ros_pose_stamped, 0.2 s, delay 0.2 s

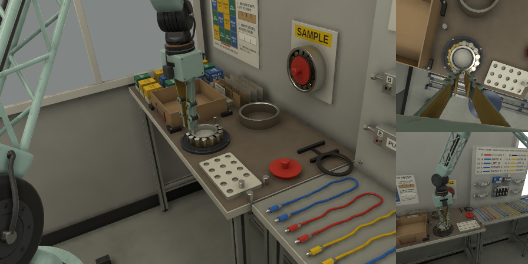R 535 549 100, 0 -2 -100, 18 -98 2, 16. Camera 197 -420 646, 30 81 -50, 91 -40 -11
pose: {position: {x: 0.5354, y: 0.5491, z: 0.1003}, orientation: {x: 0.996, y: 0.088, z: -0.003, w: 0.010}}
gripper: {position: 0.0163}

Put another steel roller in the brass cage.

pose: {position: {x: 0.5428, y: 0.5957, z: 0.0949}, orientation: {x: 0.996, y: 0.088, z: 0.000, w: 0.000}}
gripper: {position: 0.0086}
